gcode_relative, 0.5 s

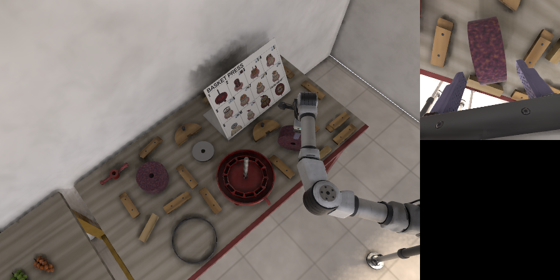R 788 58 893, 4 -4 -100, 70 -71 5, 76. Base. Camera 376 639 2147, 41 -17 -90, -53 -85 -8

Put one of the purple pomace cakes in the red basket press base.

G91 G1 X0.3 Y-0.7 Z-5.1 A2.0 B1.5 C0.1 S75.9
